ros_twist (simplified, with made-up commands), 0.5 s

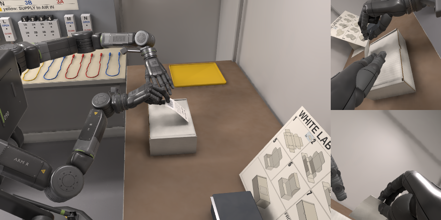R 606 49 166, 88 1 -47, 47 1 88, 0, tips 15 40 124, 24 52 125, 6 51 125, -10 42 58, -22 41 53. L 567 221 105, 3 -10 -99, -34 94 -11, 31, tips 55 -104 75, 27 -145 95, 4 -153 102, -18 -145 98, -40 -124 85. Base. Camera 553 -842 720, 5 83 -56, 100 -7 -1

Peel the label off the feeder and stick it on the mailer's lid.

right_twist: {linear: {x: -0.022, y: -0.001, z: -0.055}, angular: {x: 0.00, y: 0.08, z: 0.00}}
right_gripper: {position: 0.000}
right_thumb: {thumb_x: 0.000, thumb_y: 0.000, thumb_z: 0.000}
right_index: {index_x: 0.000, index_y: 0.000, index_z: 0.000}
right_middle: {middle_x: 0.000, middle_y: 0.000, middle_z: 0.000}
right_ring: {ring_x: 0.000, ring_y: 0.000, ring_z: 0.000}
right_little: {little_x: 0.000, little_y: 0.000, little_z: 0.000}
left_twist: {linear: {x: 0.086, y: -0.032, z: -0.045}, angular: {x: 0.01, y: 0.00, z: 0.03}}
left_gripper: {position: 0.031}
left_thumb: {thumb_x: 0.000, thumb_y: 0.000, thumb_z: 0.000}
left_index: {index_x: 0.000, index_y: 0.000, index_z: 0.000}
left_middle: {middle_x: 0.000, middle_y: 0.000, middle_z: 0.000}
left_ring: {ring_x: 0.000, ring_y: 0.000, ring_z: 0.000}
left_little: {little_x: 0.000, little_y: 0.000, little_z: 0.000}
cmd_vel: {linear: {x: 0.000, y: 0.000}, angular: {z: 0.000}}
